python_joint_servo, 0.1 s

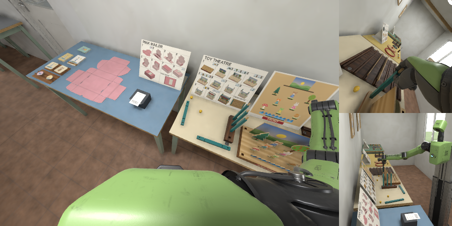R joints 20 57 51 -88 86, 319 -760 990, -19 -19 -96, -44 -86 25, 14, tips 20 62 114, 23 84 126, 4 98 125, -9 33 67. Torso joints 805. Base. Camera 118 2 1544, 51 2 -86, 3 -100 0
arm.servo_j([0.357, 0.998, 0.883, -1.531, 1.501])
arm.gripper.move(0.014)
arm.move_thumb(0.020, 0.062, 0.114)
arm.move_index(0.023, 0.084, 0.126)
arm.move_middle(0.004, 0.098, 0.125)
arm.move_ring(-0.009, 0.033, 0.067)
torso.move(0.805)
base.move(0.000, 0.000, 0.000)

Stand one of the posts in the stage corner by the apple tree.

arm.servo_j([0.356, 0.997, 0.882, -1.530, 1.502])
arm.gripper.move(0.000)
arm.move_thumb(0.020, 0.060, 0.115)
arm.move_index(0.022, 0.081, 0.125)
arm.move_middle(0.004, 0.099, 0.125)
